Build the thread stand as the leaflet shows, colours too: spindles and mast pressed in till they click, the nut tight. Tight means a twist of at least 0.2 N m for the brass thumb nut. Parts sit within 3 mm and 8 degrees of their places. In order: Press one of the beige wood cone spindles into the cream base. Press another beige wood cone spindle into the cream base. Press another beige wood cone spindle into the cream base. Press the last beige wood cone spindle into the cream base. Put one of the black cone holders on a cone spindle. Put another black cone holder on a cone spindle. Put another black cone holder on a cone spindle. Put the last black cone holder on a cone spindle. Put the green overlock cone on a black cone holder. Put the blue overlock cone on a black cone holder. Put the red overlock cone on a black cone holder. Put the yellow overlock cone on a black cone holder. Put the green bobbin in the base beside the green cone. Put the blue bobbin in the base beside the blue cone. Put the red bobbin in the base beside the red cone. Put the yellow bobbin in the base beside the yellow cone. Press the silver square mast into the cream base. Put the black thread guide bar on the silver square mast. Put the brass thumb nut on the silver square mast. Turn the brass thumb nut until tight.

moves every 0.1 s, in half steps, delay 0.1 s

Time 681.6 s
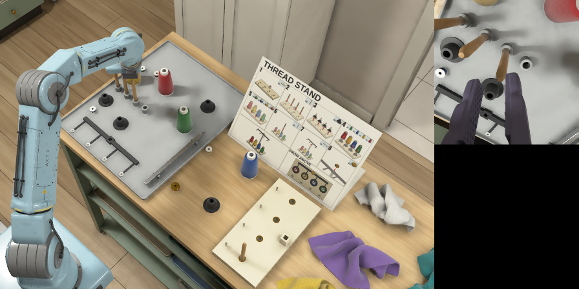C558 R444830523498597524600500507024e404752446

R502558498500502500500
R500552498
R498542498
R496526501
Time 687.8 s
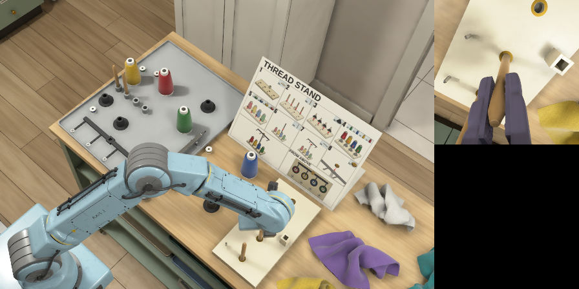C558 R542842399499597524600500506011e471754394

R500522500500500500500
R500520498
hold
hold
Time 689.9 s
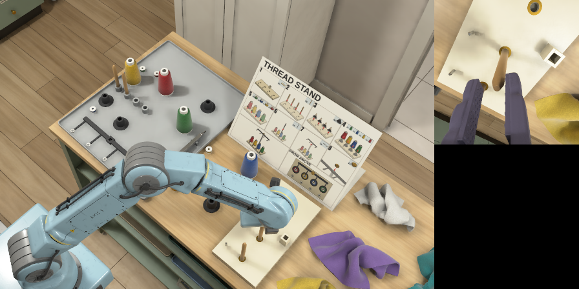C558 R543833398498597524600500506024e470753393

R486454516
R477466530
R461480549
R448490565
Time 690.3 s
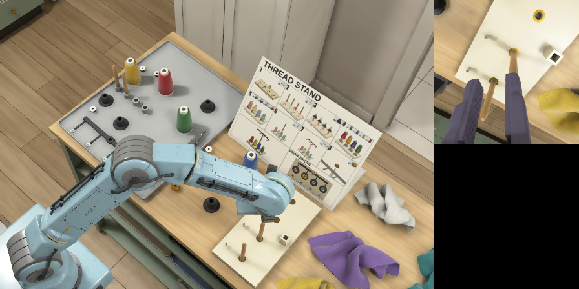C558 R539824403498597523600500506024e464748394

R438496577
R435498584
R433498584
R433498584
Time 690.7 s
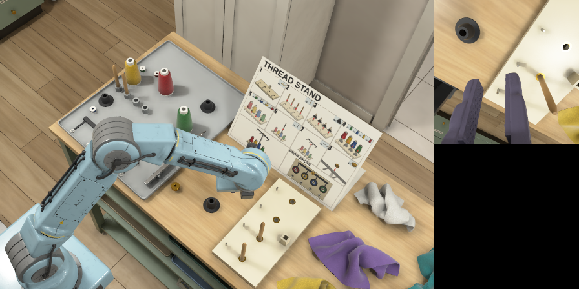C558 R525823420498597524600500506024e454741401

R432498582
R434498582
R433498584
R433498586
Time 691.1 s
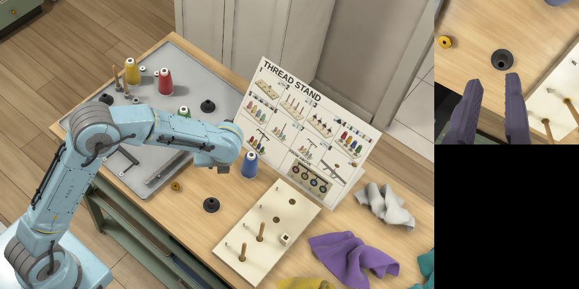C558 R510823439498597524600500506024e442737408

R435498584
R435498586
R434498582
R431498584
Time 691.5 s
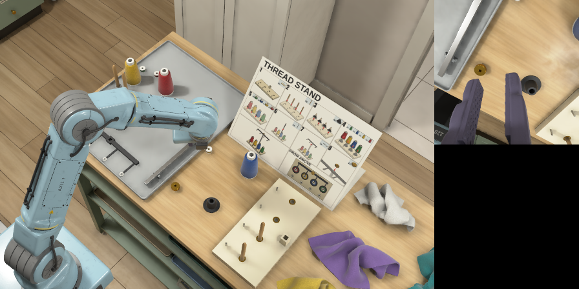C558 R496823457498597523600500506024e432735415

R433496584
R433496586502500500500
R433498584
R434498580
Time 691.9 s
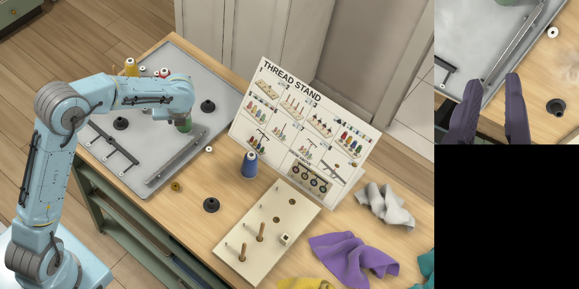C558 R481822476498597524600500506024e423735421

R432498582
R434500580
R432500582
R432498582
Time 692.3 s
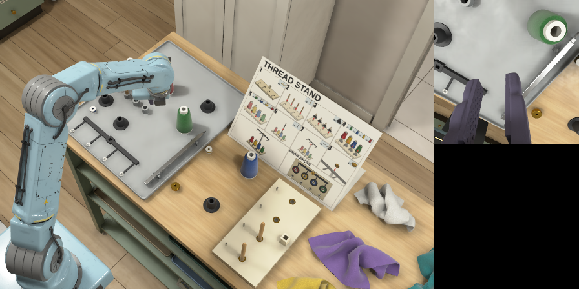C558 R466822494498597524600500506024e415738428

R435498584
R435498584
R433500584
R434500580
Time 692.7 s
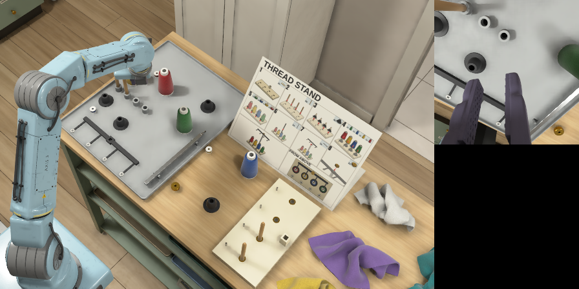C558 R451821512498597524600500506024e407743437

R442500570
R449502561
R461508545
R473514533
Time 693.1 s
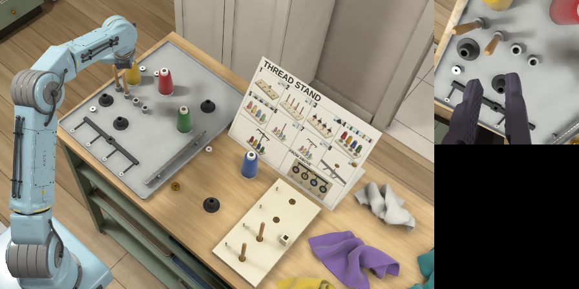C558 R438821527499597524600500506024e401751445

R487522518
R495530509
R499532504
R500528502
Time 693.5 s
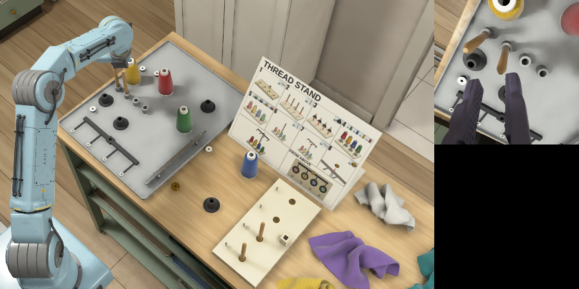C558 R436827531498597524600500506024e400755449

R500516500
hold
hold
R500526498
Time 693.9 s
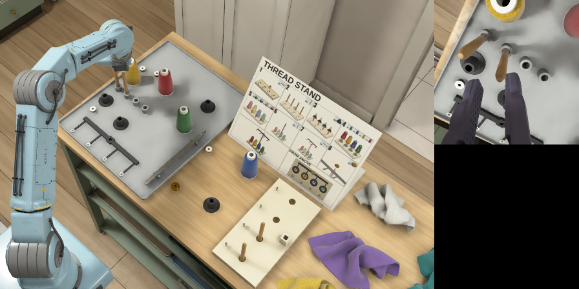C558 R436830531498597524600500506024e400756450

R501550496
R502560498
R500552498
R496540499
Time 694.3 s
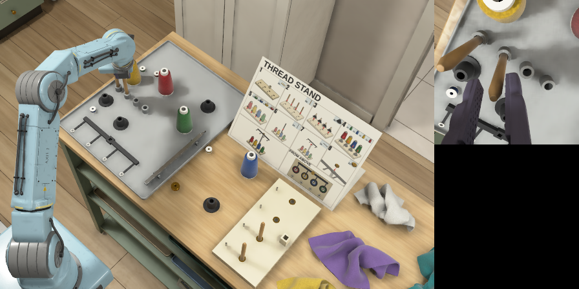C558 R436840530498597524600500506024e400759451

R496528501
R498512500
R500504500
hold
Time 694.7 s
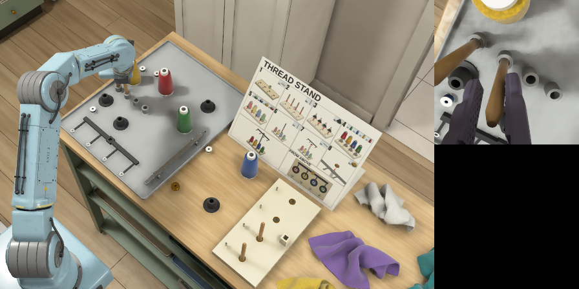C558 R435845530498597524600500506024e400761453

hold
R500500500500500500476
hold
hold
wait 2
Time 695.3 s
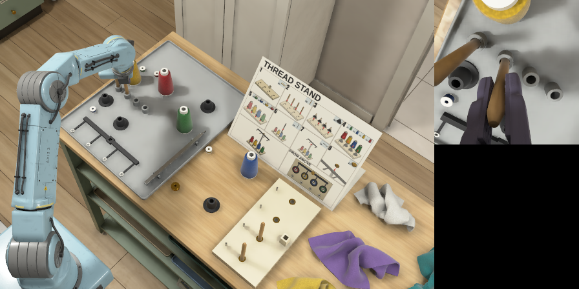C558 R435845530498597524600500506011e400761453

hold
R500488500
R500468500
R500458500
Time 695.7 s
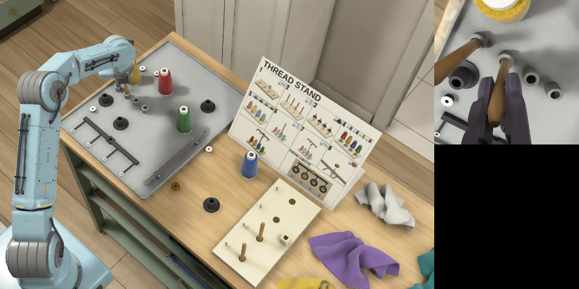C558 R435844530498597524600500506011e400761453

R500464500
R500478500
R500490500
hold
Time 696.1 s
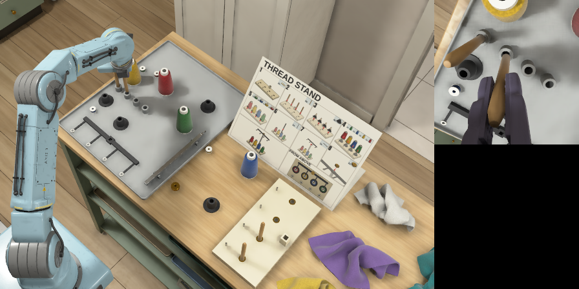C558 R435837530498597524600500506011e400758451

hold
R516494483500504500500e510486488
R535488464500508500500
R555488442500514500500
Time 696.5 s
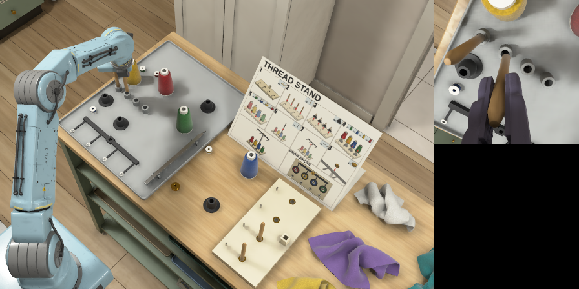C558 R436836529499597524600500505011e400757450

R569496426500518500500
R572500421500518500500
R578500418500520500500
R576500421498520500500
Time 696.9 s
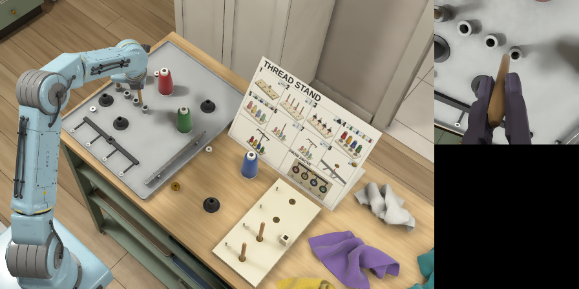C558 R450835514502597525600500493011e406749443

R578498420498520500500
R579500422500520500500
R581500422500520500500
R579500424500518500500
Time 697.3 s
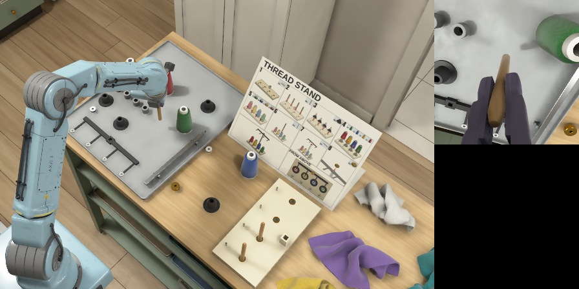C558 R467835497505597524597500478011e413744437

R577500427500518500500
R580500428500520500500
R581500426500520500500
R581502426500518500500
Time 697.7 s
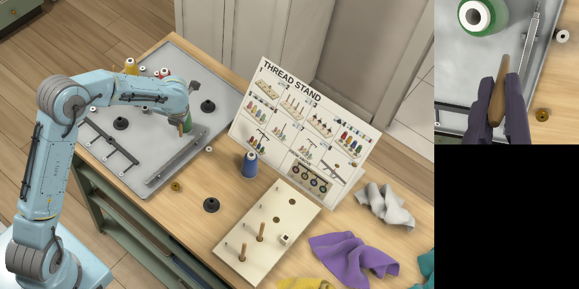C558 R485835481509597523593500464011e421743432

R582500428500520500500
R584500430498520500500
R584500430500520498500
R584500432500520498500
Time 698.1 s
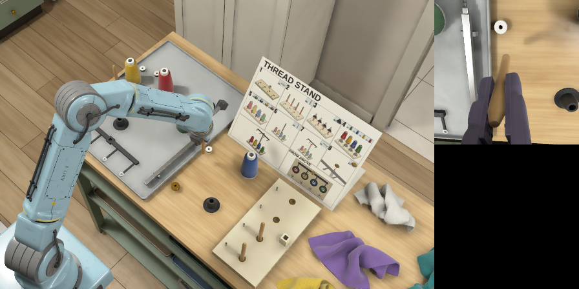C558 R503835465512597521587500450011e432744429

R586500431500520500500
R588502431500518500500
R586502433500518500500
R587500437500520500500e561528478
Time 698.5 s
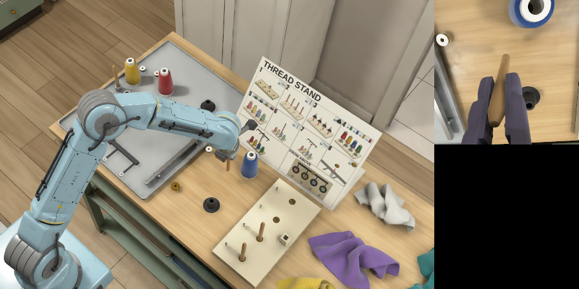C558 R522835449515597519578500438011e443748425

R590502443500520498500
R595502446500518498500
R598502452500518500500
R600504457500518500500
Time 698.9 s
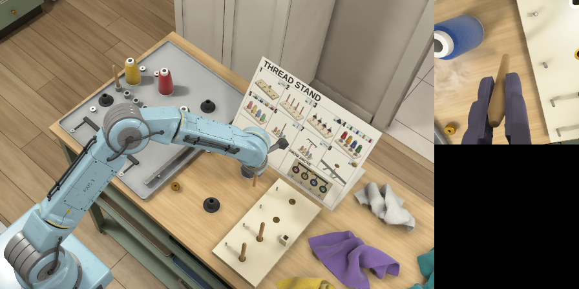C558 R542835437518597516568500427011e457756421

R597504464500518498500
R585504474502516498500
R572506480502512498500
R543514489500506500500
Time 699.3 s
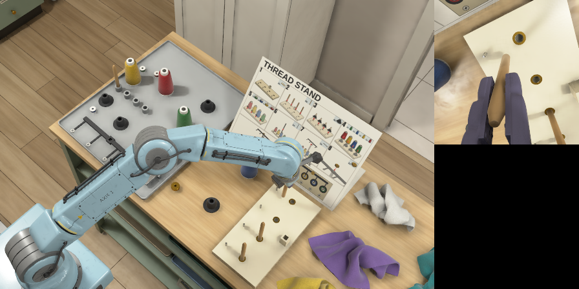C558 R563836429520597514558500418011e473772415

R516522497500502500500
R502514502
hold
hold
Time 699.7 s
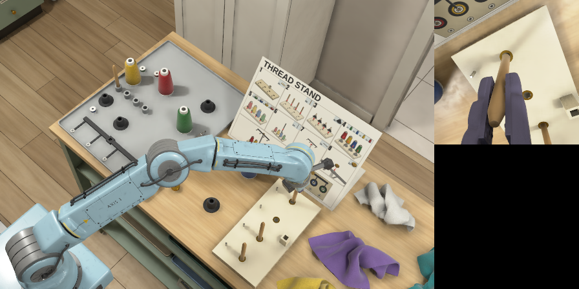C558 R569839427520597513555500417011e478779413

hold
R500508500
R500516500500500502500
R500522500
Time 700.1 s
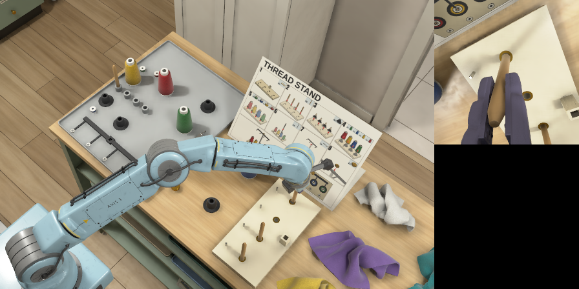C558 R569840427520597514555500417011e478779413

R500522500
R500524500
R500524500
R500512500500500500500
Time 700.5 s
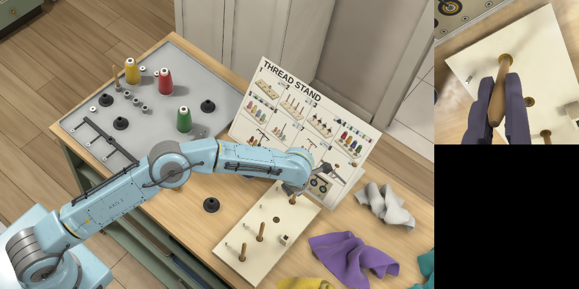C558 R569845427519597514555501417011e479781413

hold
hold
hold
R502500500
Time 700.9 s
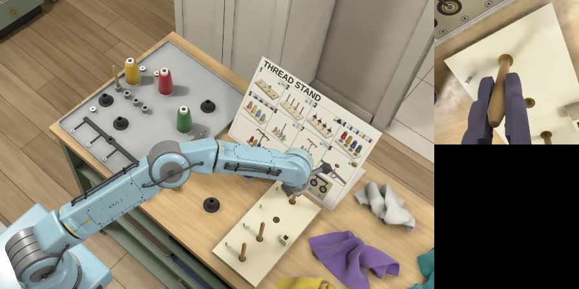C558 R569845427519597514555501417011e479781413

R500494500
hold
hold
R500494500500500500514
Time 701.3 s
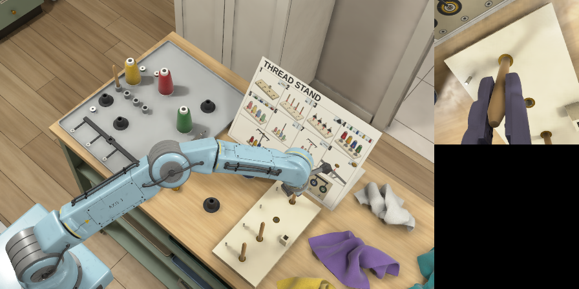C558 R569845427519597514555501417011e479781413

R500494500500500500513
hold
hold
R502494498
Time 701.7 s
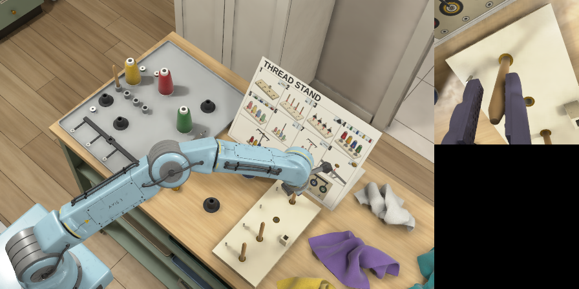C558 R569844427519597513556501417024e479781413

R503482495
R503466495
R502448498
R498438500
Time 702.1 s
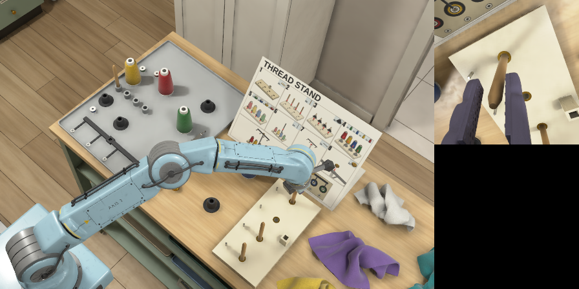C558 R569839426519597514555501417024e479780412

R496434503500498500500
R487446510500496500500
R477460520500490500500
R459474535500484500500
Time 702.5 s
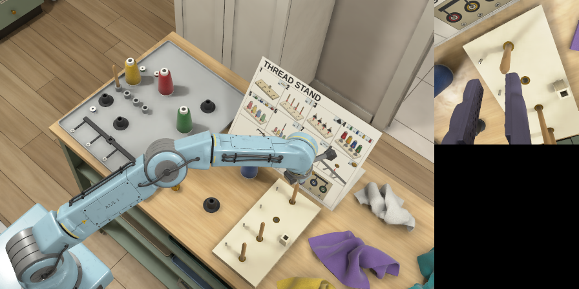C558 R568826428519597514557501418024e478775411

R443484548500476500500
R427492561500470500500
R419496566498466500500
R418498566498464500500
